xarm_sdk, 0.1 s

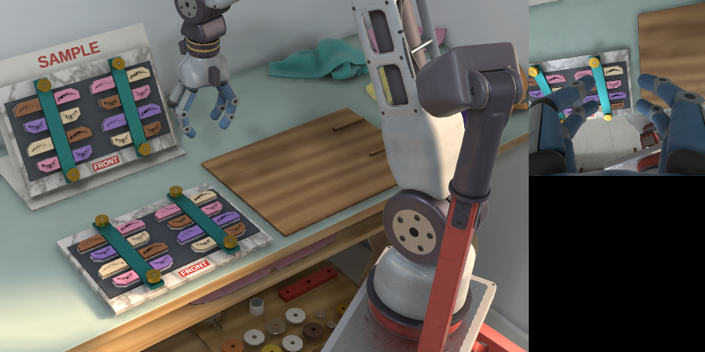R 779 -116 186, -1 1 -100, -53 -85 0, 50, tips 18 -33 146, 18 33 146, -18 33 146, -18 -33 146. Base. Camera 94 1056 1051, 34 -73 -59, -89 -46 5
arm.set_servo_cartesian([779.5, -115.7, 186.5, 180.0, 0.8, -32.0])
arm.set_gripper_position(340)
arm.move_thumb(18.3, -33.3, 146.5)
arm.move_index(18.4, 33.1, 146.3)
arm.move_middle(-18.4, 32.8, 146.5)
arm.move_ring(-18.4, -33.1, 146.4)
base.move(0.0, 0.0, 0.0)

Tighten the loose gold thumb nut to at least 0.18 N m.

arm.set_servo_cartesian([765.8, -152.0, 192.8, 179.9, 0.4, -31.8])
arm.move_thumb(18.3, -33.5, 146.5)
arm.move_index(18.4, 33.3, 146.3)
arm.move_middle(-18.4, 33.1, 146.3)
arm.move_ring(-18.4, -33.4, 146.0)
base.move(-0.1, 0.0, 0.0)
